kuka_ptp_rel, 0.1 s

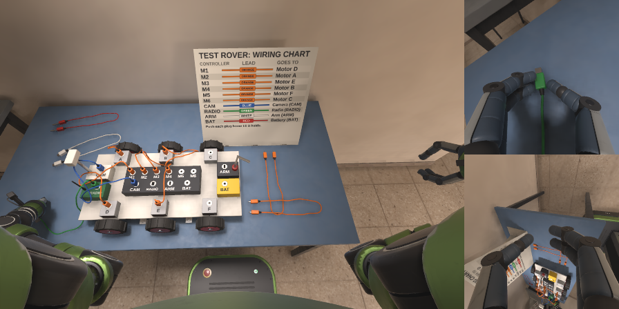R joints 70 15 119 66 -100 143, 375 -557 1086, 41 19 -89, -91 -5 -42, 24, tips 0 -22 145, 12 20 147, -12 20 146. L joints 69 12 75 44 -65 36, 364 758 819, 32 70 -64, 74 -60 -29, 17, tips 0 17 143, 12 -17 145, -12 -18 145. Torso joints 658. Base. Head -1 60. Camera 99 -2 1647, 50 -1 -87, -3 -100 0

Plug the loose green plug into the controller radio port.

R: PTP_REL {A1 -0.07, A2 0.00, A3 0.01, A4 -0.06, A5 0.03, A6 0.02}
R: GRIP(24.3)
L: PTP_REL {A1 -0.03, A2 0.05, A3 -0.09, A4 -0.02, A5 0.04, A6 0.01}
L: GRIP(26.1)
